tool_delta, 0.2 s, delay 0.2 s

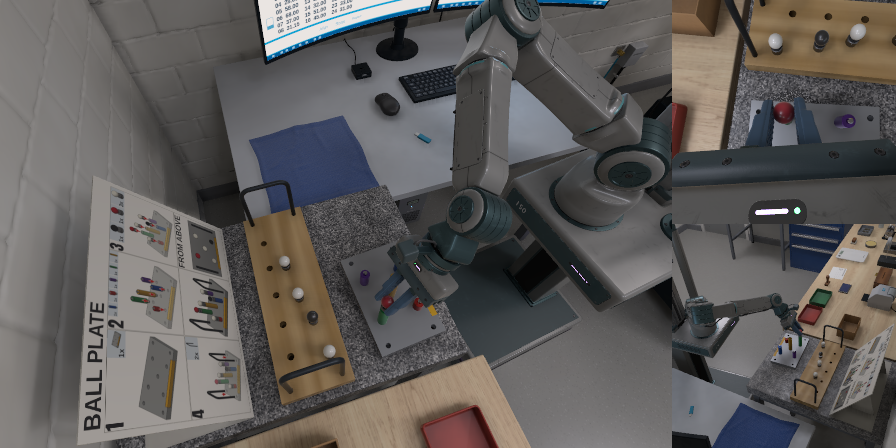R 81 614 220, -52 80 -28, -48 0 88, 21. Camera 1643, -1 85 53, 100 2 0

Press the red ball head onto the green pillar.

R490500513501500500479
